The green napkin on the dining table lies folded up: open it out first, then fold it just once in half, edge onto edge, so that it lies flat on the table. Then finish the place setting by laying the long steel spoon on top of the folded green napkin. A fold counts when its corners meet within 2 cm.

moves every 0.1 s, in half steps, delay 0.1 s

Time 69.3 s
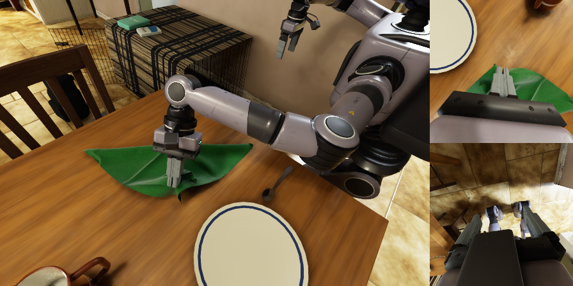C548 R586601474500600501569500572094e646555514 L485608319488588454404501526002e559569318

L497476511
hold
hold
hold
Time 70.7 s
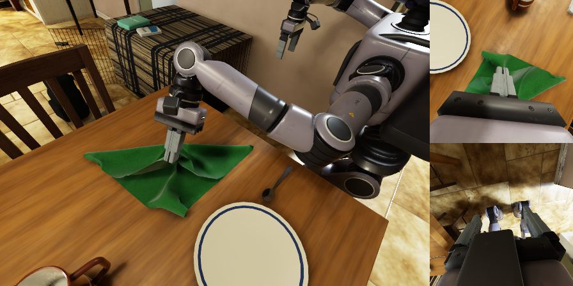C548 R586601474499600501569500572094e646555515 L484596328476586455409496541002e558569319

L488440562492532517500
L487446564494532514500
L486454566495534512500
L486464566495536504500
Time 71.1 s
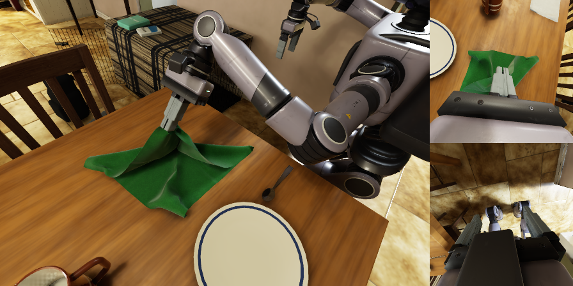C548 R586601474499600501569500572094e646555514 L481583341456580459422489562002e556571321

L486470568495536497500
L487476570496536495500
L487480570496536495500e471502535
L485482571496536495500
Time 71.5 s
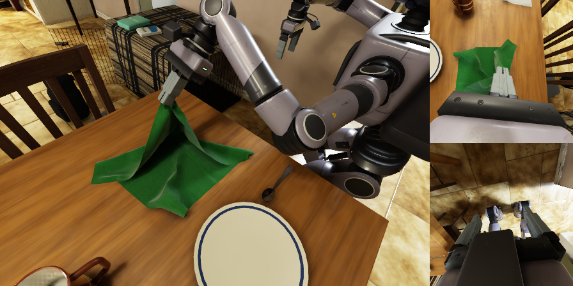C548 R586601474500600501569500572094e646555514 L478577355447579469441491580002e550573329

L485488571496538495500
L485496573496538495500
L487502572497538497500
L487510572495536497500
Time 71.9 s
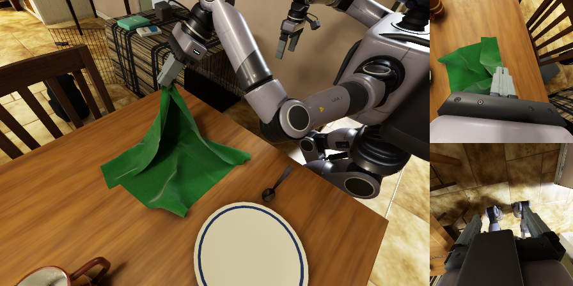C548 R586601474499600501569500572094e646555515 L475574370443580482464495593002e545573337

L487516572496538499500
L487520572498538499500
L487522570497536497500
L487528570496536495500
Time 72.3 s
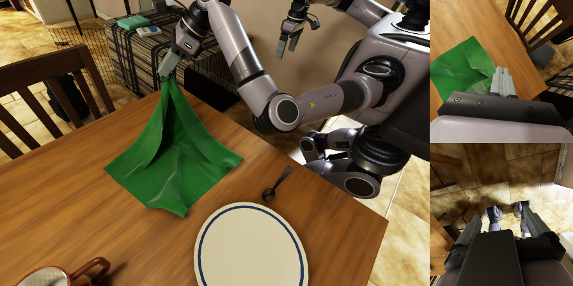C548 R586601474499600501569500572094e646555515 L473577386441581496491499600002e542575342

L489534570496536493500
L490546569497536488500
L488554568496534487500
L487558566496532485500
